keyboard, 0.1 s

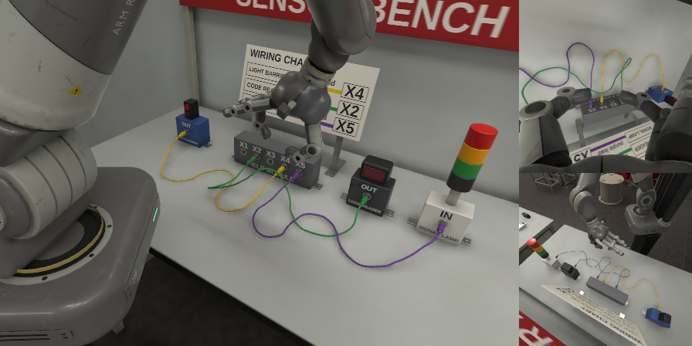R 48 355 636, -33 92 20, -77 -39 51, 44, tips 0 -35 158, 30 124 157, 0 33 160, -30 125 157. Base. Camera 568, 2 56 83, 100 -3 0

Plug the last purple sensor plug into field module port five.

esc
